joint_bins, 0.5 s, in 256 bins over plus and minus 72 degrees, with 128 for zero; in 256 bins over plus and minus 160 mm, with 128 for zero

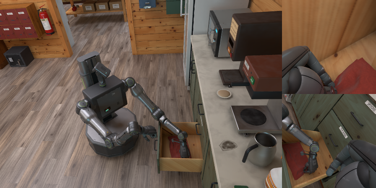R joints 73 9 75 58 -110 -38, 721 -4 663, 10 7 -99, 8 99 8, 17, tips 18 31 148, 18 80 149, 8 52 89, -12 48 78, -25 47 71. L joints 43 17 41 42 -58 -47, 796 287 160, -3 2 -100, -80 60 4, 0, tips 18 -47 149, 20 -62 150, 8 -52 87, -12 -48 77, -26 -47 69. Torso joints 205. Camera 1554 -623 1947, -64 44 -63, 63 77 -10

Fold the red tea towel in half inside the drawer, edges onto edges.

128 128 128 128 128 128 39 128 128 128 128 128 128 128 128 128 128 128 128 128 128 128 128 128 128 128 128 128 0 129 124 126 129 132 126 128 128 123 128 128 124 128 126 124 128
